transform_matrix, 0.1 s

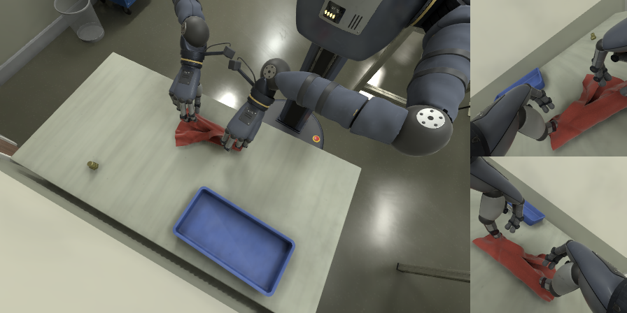R 497 -236 932, 19 17 -97, 95 22 22, 21, tips 15 28 124, 24 64 126, 6 65 125, -10 41 62, -22 40 57. L 506 -94 932, 16 -10 -98, -99 -2 -15, 22, tips 15 -28 124, 24 -65 125, 6 -66 125, -10 -41 63, -22 -40 57. Camera 756 48 1536, -33 -16 -93, -54 84 5
right matrix: -0.251 0.949 0.189 0.497 0.961 0.221 0.165 -0.236 0.115 0.223 -0.968 0.932; gripper: 0.021; thumb: 0.015 0.028 0.124; index: 0.024 0.064 0.126; middle: 0.006 0.065 0.125; ring: -0.010 0.041 0.062; little: -0.022 0.040 0.057
left matrix: 0.001 -0.988 0.155 0.506 -0.994 -0.017 -0.105 -0.094 0.106 -0.154 -0.982 0.932; gripper: 0.022; thumb: 0.015 -0.028 0.124; index: 0.024 -0.065 0.125; middle: 0.006 -0.066 0.125; ring: -0.010 -0.041 0.063; little: -0.022 -0.040 0.057

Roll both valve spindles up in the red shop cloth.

right matrix: -0.256 0.953 0.160 0.507 0.959 0.230 0.166 -0.235 0.121 0.196 -0.973 0.940; thumb: 0.015 0.028 0.125; index: 0.025 0.063 0.126; ring: -0.010 0.041 0.064; little: -0.022 0.040 0.059
left matrix: -0.006 -0.990 0.138 0.510 -0.994 -0.009 -0.112 -0.094 0.112 -0.138 -0.984 0.940; gripper: 0.021; thumb: 0.015 -0.029 0.124; index: 0.023 -0.065 0.125; middle: 0.006 -0.065 0.125; ring: -0.010 -0.041 0.065; little: -0.021 -0.040 0.059
